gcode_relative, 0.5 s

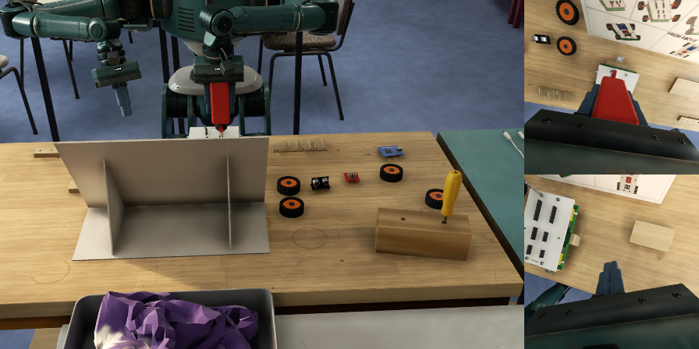R 397 -209 149, 36 21 -91, 49 -87 0, 0. L 521 37 215, 0 0 -100, 3 -100 0, 42. Base. Camera 1806 93 844, -84 3 -54, 3 100 0

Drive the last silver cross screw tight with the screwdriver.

T1 G91 G1 X0.0 Y0.0 Z0.0 A0.0 B0.0 C0.0 S4.9
T2 G91 G1 X0.0 Y0.0 Z0.0 A0.0 B0.0 C0.0 S31.8
